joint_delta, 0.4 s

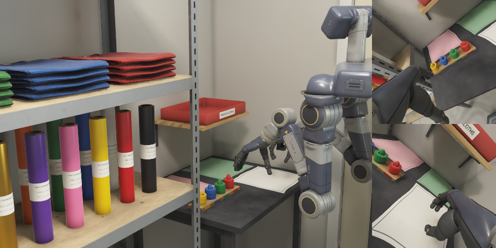R joints 25 -13 -5 131 14 -75 -19, 381 -253 875, 14 0 -99, 99 0 14, 40, tips 15 19 124, 24 75 125, 6 75 125, -10 40 66, -21 39 60. L joints -23 3 1 143 -14 -111 12, 333 139 946, 0 0 -100, -100 0 0, 96, tips 15 12 123, 21 -106 124, 4 -106 125, -13 -107 122, -28 -104 102. Torso joints 574. Base. Camera -317 1638 1490, 52 -83 -22, -85 -53 -2

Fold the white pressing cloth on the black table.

R495501492501488501509501t500500500i500501500m501500500r499500500l500500500 L508497508500512505493500 B488443446
